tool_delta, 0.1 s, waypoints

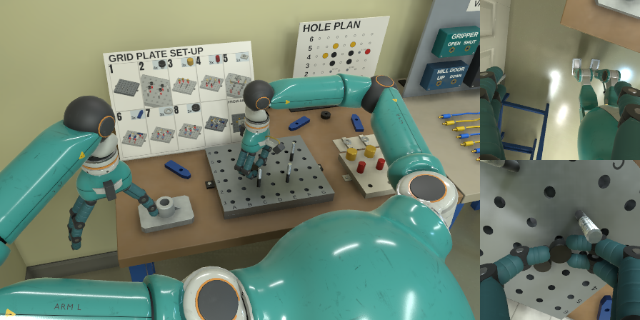R 62 741 823, 1 100 0, -61 1 -79, 16, tips 0 -18 129, 12 14 131, -12 15 131. L -213 598 508, 0 100 0, 87 1 49, 126, tips 0 75 145, 12 -74 147, -12 -74 147. Base. Camera 787, 2 65 76, 100 -3 0

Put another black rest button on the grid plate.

R501500504500500500486t500503499i500497499m500496498 L500500499499500500500 B500500500
